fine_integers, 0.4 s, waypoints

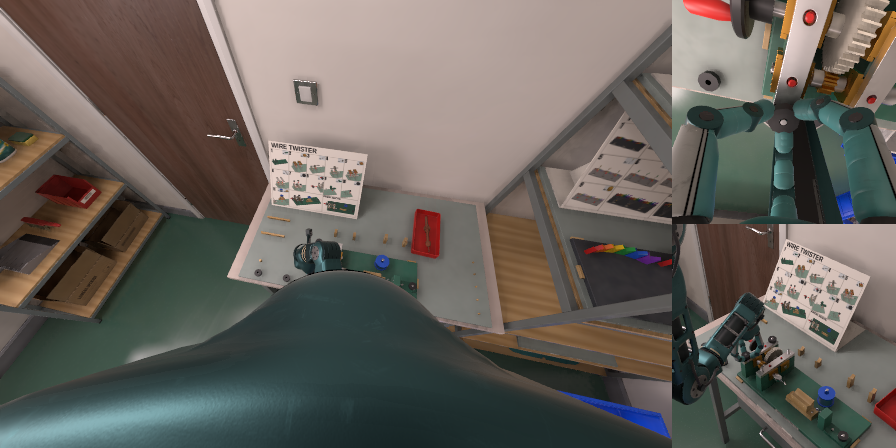R 356 111 122, -1 0 -100, -41 -91 0, 21, tips 0 -19 150, 16 9 151, -17 10 151. Base. Camera 98 5 919, 50 3 -87, 7 -100 0
35625,11087,12198,30696,-6579,-131,2127,0,-1884,15031,1613,931,15079,-1675,967,15139,0,0,0

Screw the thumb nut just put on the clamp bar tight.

35623,11067,12397,27394,-15381,-2,2452,0,1116,13031,-2187,-1169,11679,2325,-1333,11539,-7,-7,-2
